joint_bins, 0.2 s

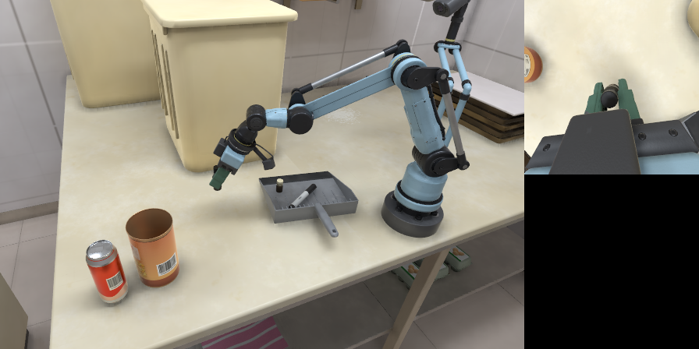R joints -23 31 118 -4 63 10, 508 203 119, 45 12 -89, 25 -97 -1, 21. Camera 148 846 664, 28 -76 -58, -93 -37 4

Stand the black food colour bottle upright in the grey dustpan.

135 104 138 127 129 129 50
